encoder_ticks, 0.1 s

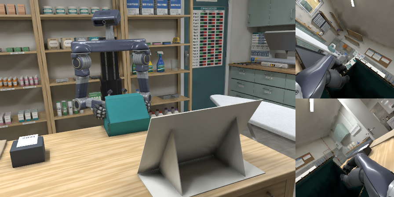R joints -44 -5 14 96 -100 -49 170, 534 -122 969, 95 30 -4, 29 -90 31, 0, tips 15 40 124, 20 56 126, 4 53 125, -13 48 121, -27 50 109. L joints -56 -1 17 93 -99 -61 167, 521 89 971, 97 -23 -3, -23 -92 -31, 3, tips 16 -40 124, 21 -60 126, 4 -55 126, -12 -50 121, -27 -52 109. Torso joints 578. Base. Camera 1784 -247 1347, -93 27 -25, 29 96 -3
1548,1995,2202,3140,914,1491,3985,0,15,40,124,20,56,126,4,53,125,-13,48,121,-27,50,109,1410,2037,2238,3105,921,1350,3949,3,16,-40,124,21,-60,126,4,-55,126,-12,-50,121,-27,-52,109,578,0,0,2048

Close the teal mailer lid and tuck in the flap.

1547,1994,2201,3139,920,1494,3979,0,14,52,119,20,41,120,4,50,124,-13,48,121,-28,49,109,1395,1991,2214,3157,942,1314,3931,8,16,-36,124,21,-63,126,4,-59,126,-12,-55,121,-27,-57,109,578,0,0,2048
